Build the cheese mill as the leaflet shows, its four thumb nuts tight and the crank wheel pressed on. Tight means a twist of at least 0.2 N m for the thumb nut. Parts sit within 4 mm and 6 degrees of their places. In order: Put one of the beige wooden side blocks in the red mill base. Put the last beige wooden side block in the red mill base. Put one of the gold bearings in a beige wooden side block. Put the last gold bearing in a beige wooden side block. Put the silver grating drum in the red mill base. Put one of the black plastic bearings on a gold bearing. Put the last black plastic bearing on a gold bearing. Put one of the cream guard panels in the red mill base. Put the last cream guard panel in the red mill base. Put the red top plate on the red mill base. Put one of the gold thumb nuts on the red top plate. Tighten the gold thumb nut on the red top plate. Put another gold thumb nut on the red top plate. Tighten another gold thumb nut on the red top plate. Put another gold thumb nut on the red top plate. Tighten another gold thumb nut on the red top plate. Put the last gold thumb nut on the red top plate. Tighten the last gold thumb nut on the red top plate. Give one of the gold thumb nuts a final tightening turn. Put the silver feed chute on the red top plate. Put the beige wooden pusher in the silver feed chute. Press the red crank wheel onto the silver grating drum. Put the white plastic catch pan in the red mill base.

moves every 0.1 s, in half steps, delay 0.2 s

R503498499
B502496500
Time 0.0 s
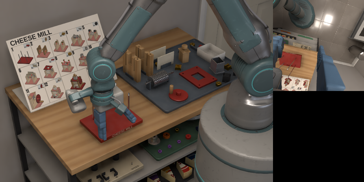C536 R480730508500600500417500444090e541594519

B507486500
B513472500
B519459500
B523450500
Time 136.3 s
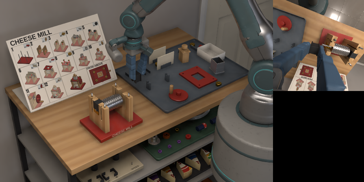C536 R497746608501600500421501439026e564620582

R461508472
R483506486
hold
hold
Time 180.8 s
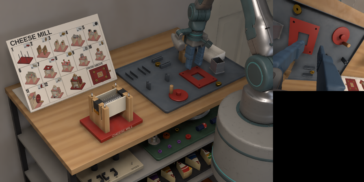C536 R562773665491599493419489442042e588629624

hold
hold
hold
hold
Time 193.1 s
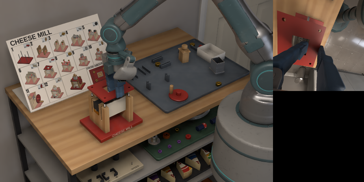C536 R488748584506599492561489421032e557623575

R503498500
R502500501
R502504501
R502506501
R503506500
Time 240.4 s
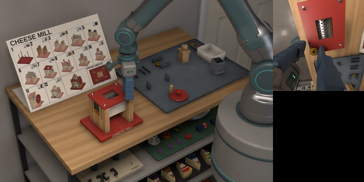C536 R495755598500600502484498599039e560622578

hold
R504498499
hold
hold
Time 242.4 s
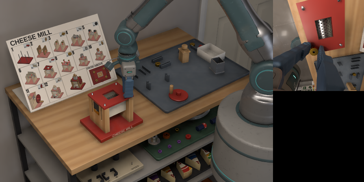C536 R495755598500600503484497599024e560622579

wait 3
R504498499498502500500
R502496500498504500500
hold
hold
R502498500500500500515
R502498500500500500514
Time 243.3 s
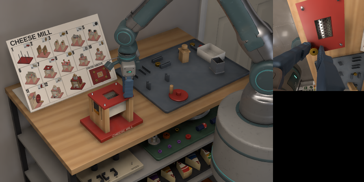C536 R495755598500600502486498599024e560622579

hold
hold
R504496499
hold
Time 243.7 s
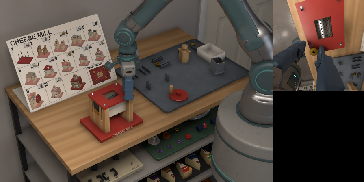C536 R495755598500600502486498599038e559622579

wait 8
R502498498
hold
R502498498498500500500
hold
R502498498498500502500
R502498498498500502500
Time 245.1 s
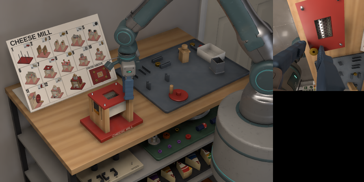C536 R495755598500600501486499599038e559622579

hold
hold
R502496498500496500500
R505496495500476500500
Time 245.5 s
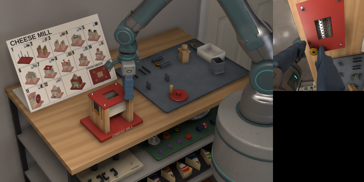C536 R495755598500600500486500599038e560622579

R505496491500454500500
R509496488500442500500
R512498487500440500500
R516498488500440500500
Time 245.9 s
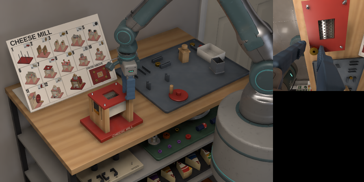C536 R495755597500600501465499594039e560622579

R504496498500510500500
hold
hold
hold
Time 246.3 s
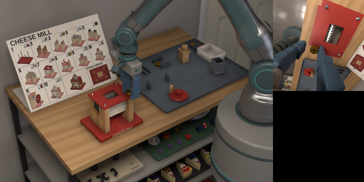C536 R495754597499600501453498588038e560621578

hold
R505498498500516500500
R505498498500532500500
R505498498500540500500
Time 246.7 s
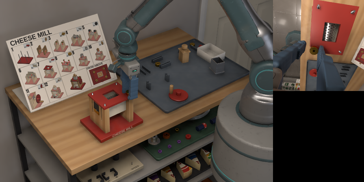C536 R495754597499600501458498591038e560622579

R505498498498540499500
R505498497498540499500
R505498497500538500500
R505498497500526500500
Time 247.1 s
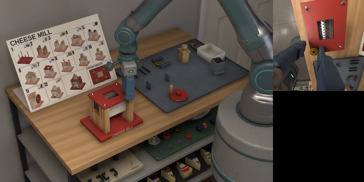C536 R495754597499600501485499599038e560622579

hold
hold
R506498494500500500461
R506498496
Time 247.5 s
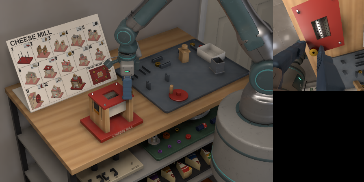C536 R495754598499600501496499600038e560622579

R504498498
hold
R504498500
hold
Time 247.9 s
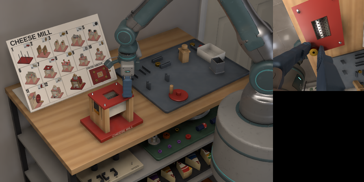C536 R495754598499600502496498600025e560622579

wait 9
R502498500
hold
hold
hold
hold
hold
R502498498
hold
hold
R502498498500500500500
R502498500500502500500
hold
R504498500500502500500
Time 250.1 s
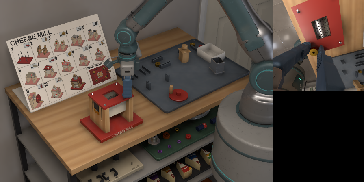C536 R495754598500600502496498600025e560622579

hold
hold
R502498500500500500514
hold
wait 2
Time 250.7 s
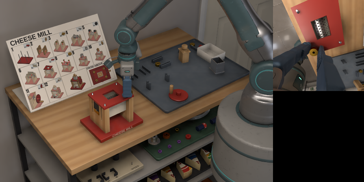C536 R495754598500600502497498600025e560622579

R504496498
R504496498
hold
hold
hold
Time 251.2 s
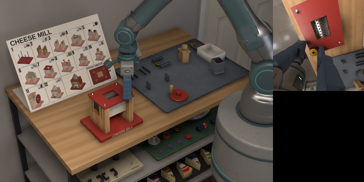C536 R495754598500600502497498600039e560622579

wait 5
R504498496500486500500
R506498492500462500500
R507498488500444500500
R510498487500438500500
R513498489500438500500
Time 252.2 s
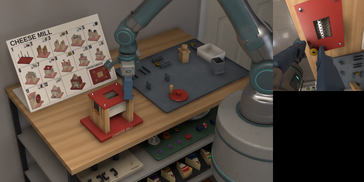C536 R495754597499600502480498598039e560621578

R517498489498438499500
R504496497500522500500
R501496498
hold
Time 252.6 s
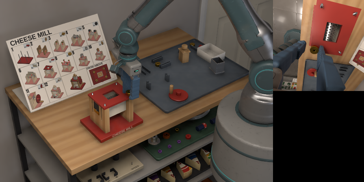C536 R496754597498600502443497582039e561621578

hold
hold
R501498496498518499500
R501498496500534500500
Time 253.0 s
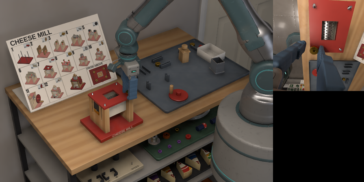C536 R495754597499600503462497593039e560621578

R503498497500540500500
R503498497499540502500
R505498495498540500500
R505498495498538500500
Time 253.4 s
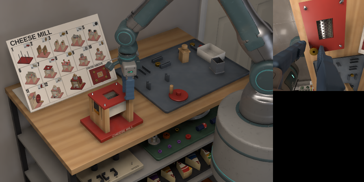C536 R495754597499600503487497599039e560621578

R504498494500526500500
hold
hold
hold
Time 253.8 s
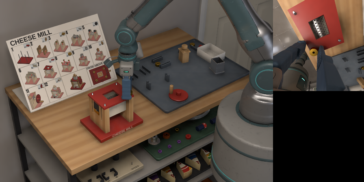C536 R496754598500600503505497600039e560621578

R502498494498500500461
R502498496
R502498498
hold
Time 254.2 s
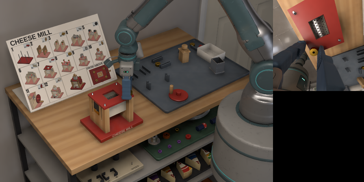C536 R496754598500600503505497600038e560621578

R502498500
R502498500500500500500
hold
hold
hold
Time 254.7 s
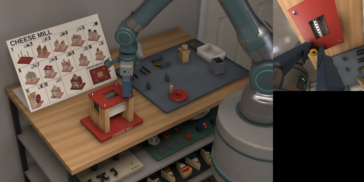C536 R496754598500600503505497600024e560622578

R502496500
hold
hold
hold
hold
R504496500
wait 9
R504496500500502500500
R502496500500504500500
hold
hold
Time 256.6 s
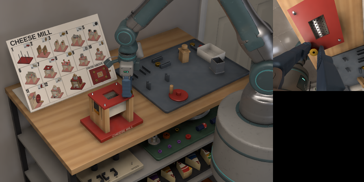C536 R496754598500600503506497600024e560621578

R502496498500500500515
R502496498500500500510
hold
hold
hold
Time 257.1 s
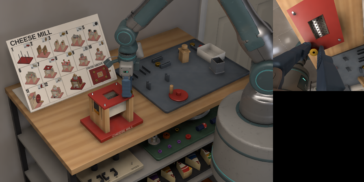C536 R495754598500600503507497600033e560622578

R504498502
R502498504500496500500
R500498502500470500500
R496498498500442500500
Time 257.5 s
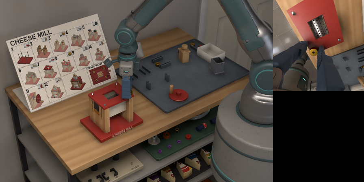C536 R495754598500600503506497600034e560622579

R494498496502426502500
R493496493502424502500
R496496491502424501500
R497496488500424500500
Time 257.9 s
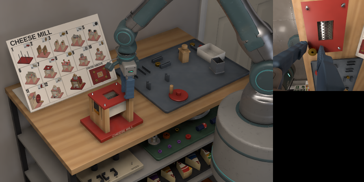C536 R494754598498600503459496591034e560622578

R498498487500424500500
R499498489500424503500
R502496490500424503500
R503496490501424502500
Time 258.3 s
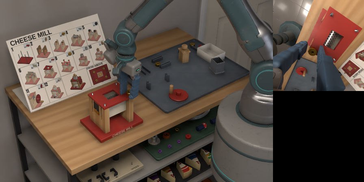C536 R493754595496600502417496556034e560622578

R503498489501424502500
R505498490500424500500
R506498491498424500500
R505498490498424502500
